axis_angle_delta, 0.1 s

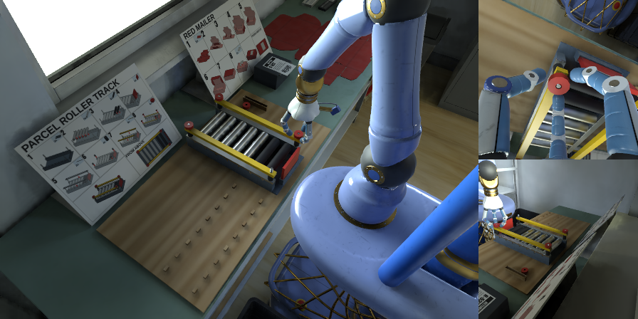R 325 -141 121, -1 0 -100, 12 99 0, 37, tips 0 -27 147, 23 13 147, -23 14 147. Base. Camera 78 549 900, 35 -50 -79, -82 -57 0

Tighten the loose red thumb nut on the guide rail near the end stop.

position: 0.0 0.0 0.0; rotation: -0.23 0.03 -0.97 0.3; gripper: 3.8; thumb: 0.0 0.1 0.0; index: 0.0 -0.1 0.0; middle: 0.0 0.0 0.0
